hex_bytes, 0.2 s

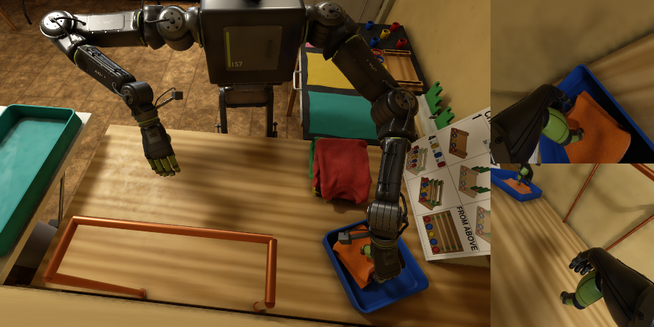R -223 659 403, 11 99 -5, 33 -9 -94, 50, tips 15 14 124, 21 79 125, 4 80 125, -13 80 121, -27 82 110. L 362 758 118, 9 98 16, -30 -12 95, 32, tips 15 -14 124, 15 -79 126, 6 -44 74, -10 -40 66, -21 -39 59. Base. Camera 812, 0 86 52, 100 0 0

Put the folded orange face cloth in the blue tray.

8008008008008008007A88008008008008008008008008008008008008008008007E07A47ED8187F57FCAC87FD7F48037FB812806800800800800800800800800800800800800
